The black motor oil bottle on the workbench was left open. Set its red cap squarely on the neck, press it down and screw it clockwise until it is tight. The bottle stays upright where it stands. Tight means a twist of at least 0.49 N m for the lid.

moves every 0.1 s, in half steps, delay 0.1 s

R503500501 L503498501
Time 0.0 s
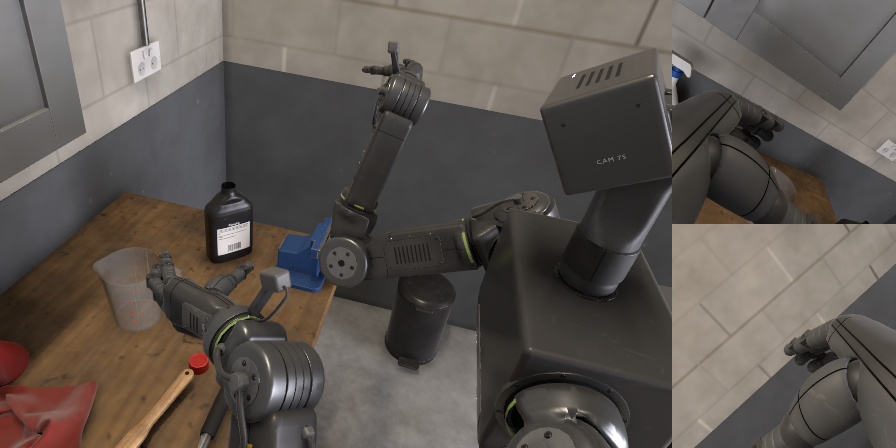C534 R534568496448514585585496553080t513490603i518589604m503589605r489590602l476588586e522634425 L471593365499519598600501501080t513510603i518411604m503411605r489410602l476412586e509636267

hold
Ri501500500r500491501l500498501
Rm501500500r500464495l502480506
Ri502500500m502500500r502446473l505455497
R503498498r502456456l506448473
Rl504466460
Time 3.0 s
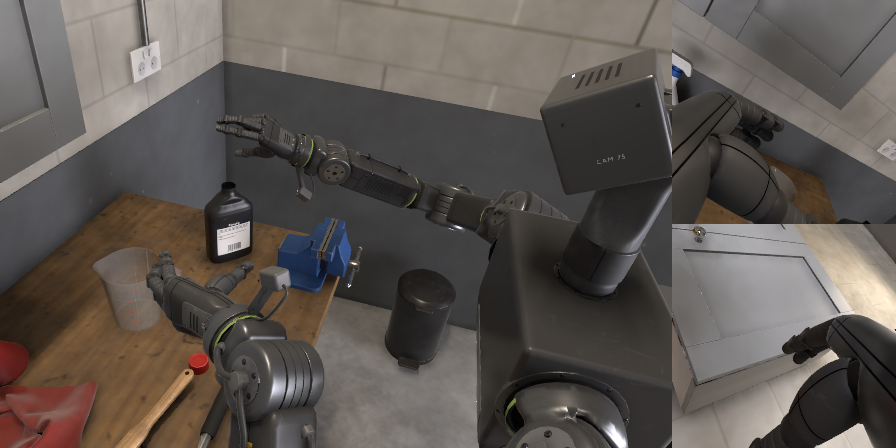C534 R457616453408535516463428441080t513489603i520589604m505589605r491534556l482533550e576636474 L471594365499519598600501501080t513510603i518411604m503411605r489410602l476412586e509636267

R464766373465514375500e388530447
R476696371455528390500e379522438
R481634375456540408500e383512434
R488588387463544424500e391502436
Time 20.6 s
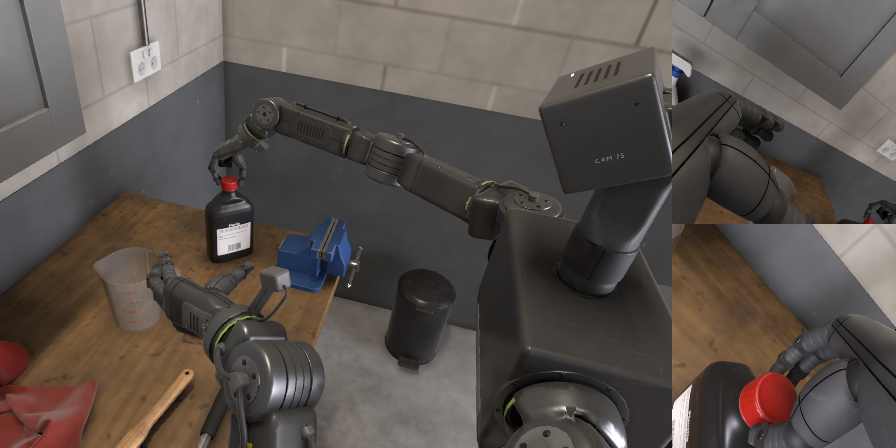C534 R452646502500600500400500506034t513513604i520560606m505559605r492534555l482533550e541605468 L471594365499519598600501501080t513510603i518411604m503411605r489410602l476412586e509636267

Rt502529492i498485495m500487494r500500497l501500498
R503498498500502500500t502530491i498482495m500484494l501500498
R503500498500514500500r500500498
R502500496500526500500r500500498l500500498
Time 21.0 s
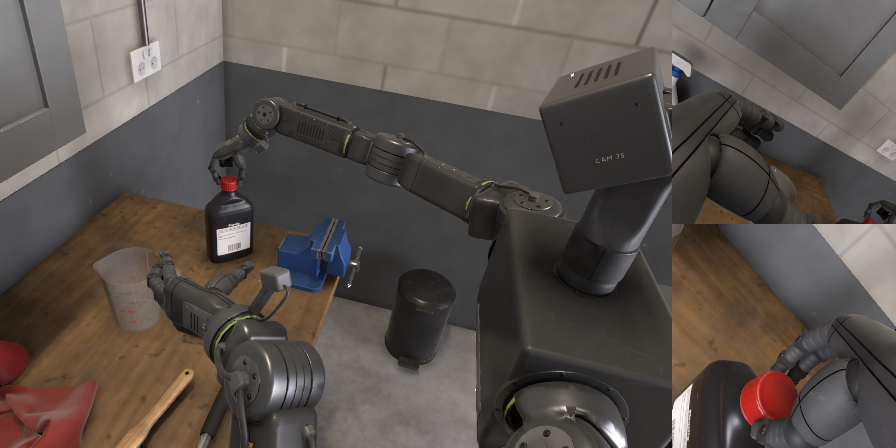C534 R452646503500600500400500508031t512514605i520559605m506558605r492534552l483533547e541605468 L471594365499519598600501501080t513510603i518411604m503411605r489410602l476412586e509636267

R505502497500540500500t503530491m499485494r500500498l500500498
R505502497500548500500
R503502498500556500500t505530491r500500498l500500498
R503504498500562500500e504494502
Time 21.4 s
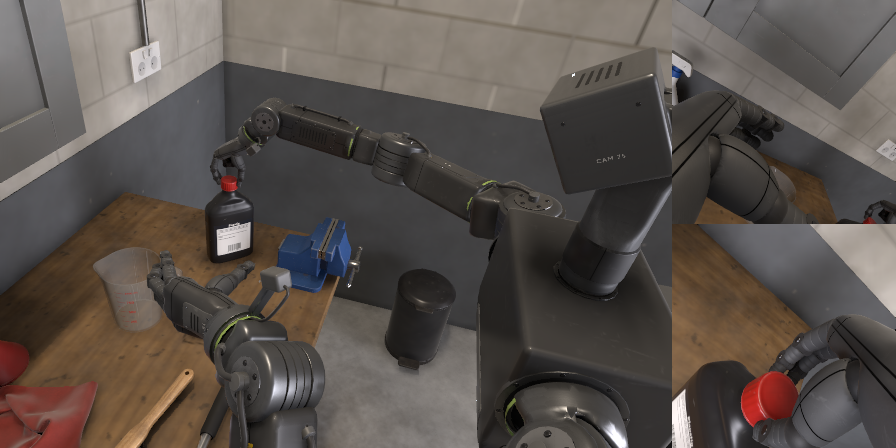C534 R452646502500600500408500538031t511515604i521559605m505558605r492534550l482533545e545605471 L471593365499519598600501501080t513510603i518411604m503411605r489410602l476412586e509636267

R503504498500566500500
R503504498501566502500t506530491r500501498l500501499
R503504498500566500500
R502504499500566500500
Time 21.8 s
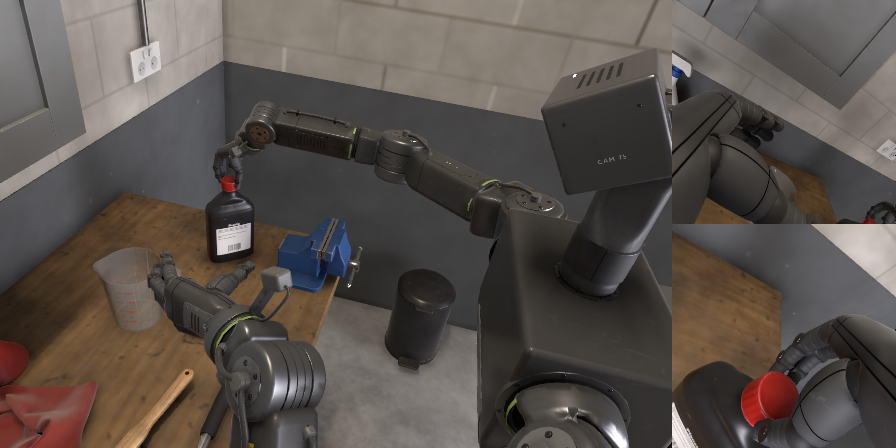C534 R453646503500600500426500568031t512514605i521559605m505558605r492534548l482534544e544604471 L471593365499519598600501501080t513510603i518411604m503411605r489410602l476412586e509636267

R501504497502566499500
R502504496502566499500
R501502495502562499500
R501504497500558500500
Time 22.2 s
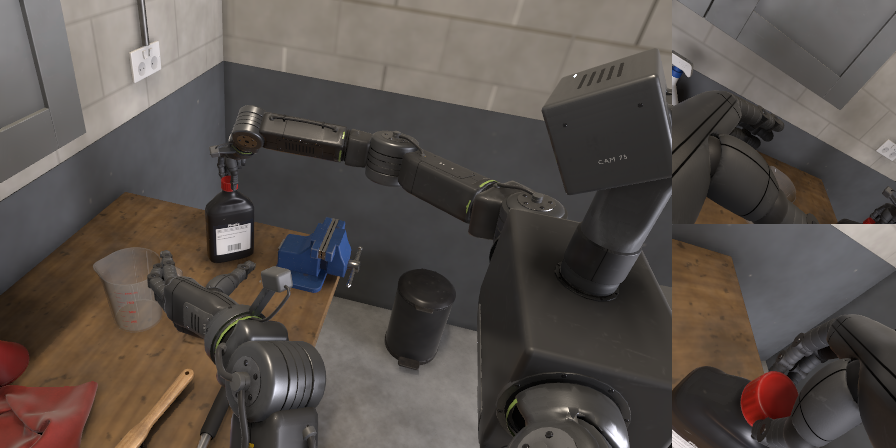C534 R453646503500600500457500591031t512514605i521559605m505558605r492534548l482534543e538604466 L471593365498519598600501501080t513510603i518411604m503411605r489410602l476412586e509636267

R501502497500552500500
R502502496502544499500
R502502496502528499500
hold
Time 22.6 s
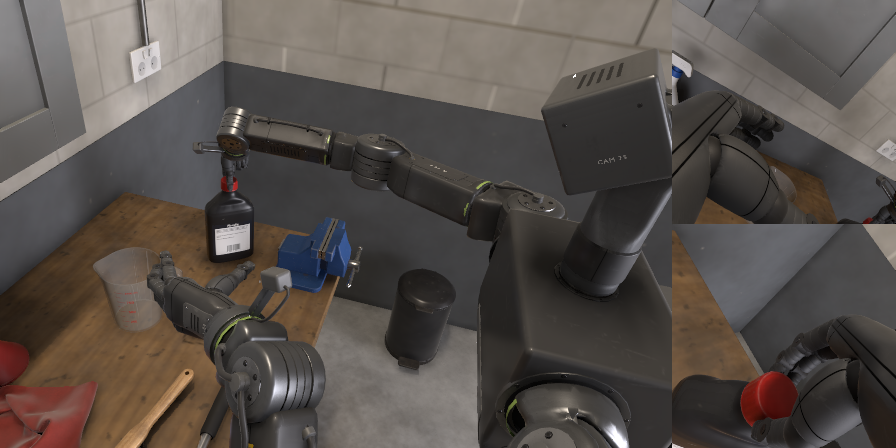C534 R453646502500600500483500599031t512514605i521558605m505558605r492534548l482534543e531603459 L471594364498519598600501501080t513510603i518411604m503411605r489410602l476412586e509636267

hold
hold
Rt504524494i498488497m499489496r500501500l500501499
Rt501508499i499496499m500496499l500501500
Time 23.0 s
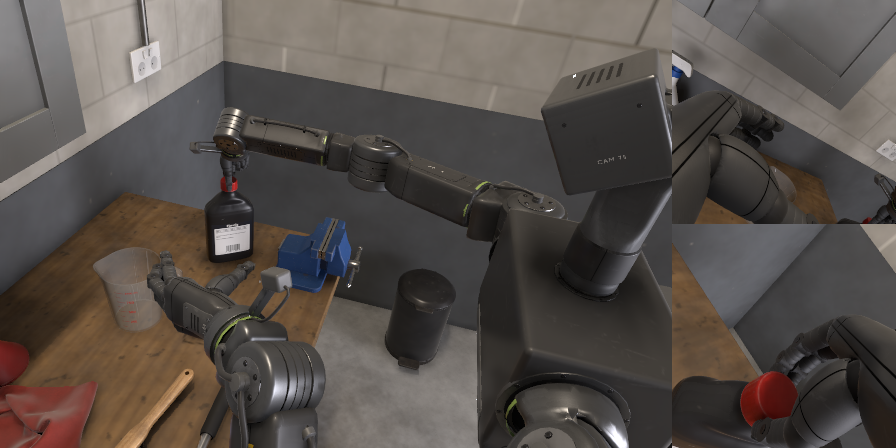C534 R453646502500600500485500599031t512514605i521559605m505558605r492535548l482534543e531603459 L471593364499519598600501501080t513510603i518411604m503411605r489410602l476412586e509636267

Rt500499500i500501500m500501500r500499500l500500501
Rt500499500i500501500r500499500l500499501
Rt500499500i500502500m500502500l500499500
Rt500499500i500502500m500503500
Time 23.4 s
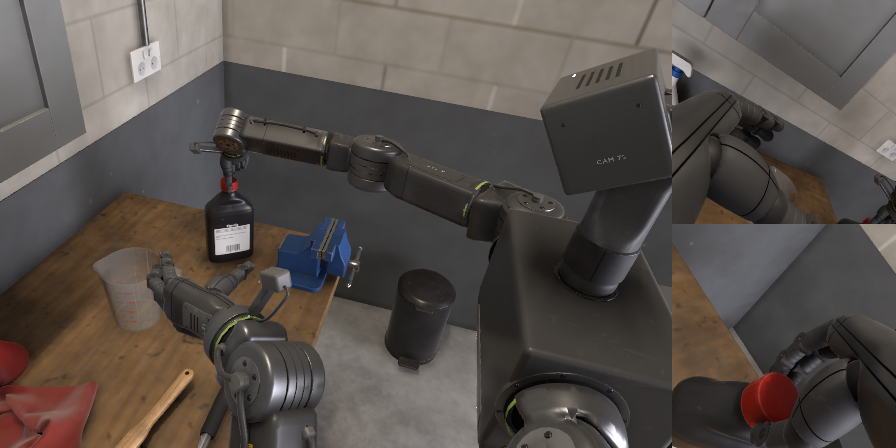C534 R452647502500600500485500599036t512511605i521560606m505560605r492534548l481534544e531603459 L471594365499519598600501501080t513510603i518411604m503411605r489410602l476412586e509636267

R503500498t501496500i500507500m500507500r500500501l500500501
Rt501492499i500511500m500512500
Rt501492500i500511500m500511500r500500504l501499504
Rt500496500
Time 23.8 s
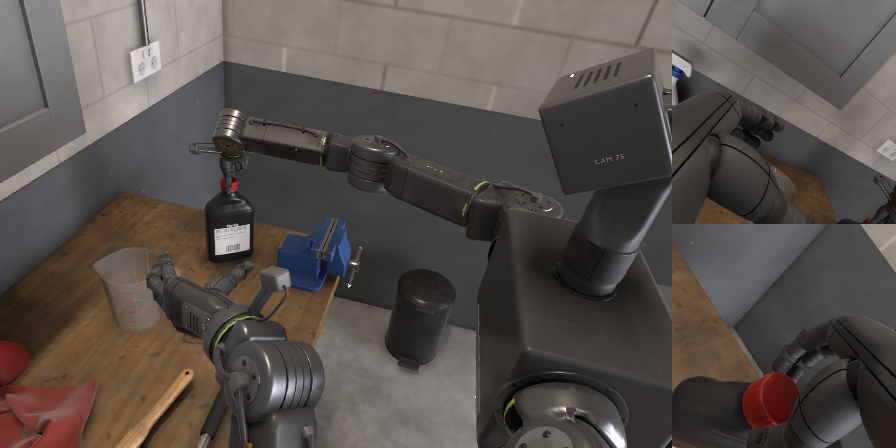C534 R452647502500600500485500599053t513505604i521570606m505570605r492534549l482534545e531603459 L471594365499519598600501501080t513510603i518411604m503411605r489410602l476412586e509636267

Rt500500501i499503500
Rt500502500r500500502
R503498498500496500500l500500501
R503498498500472500500r500500502l500500501e519496524
R502498499500444500500l500500501
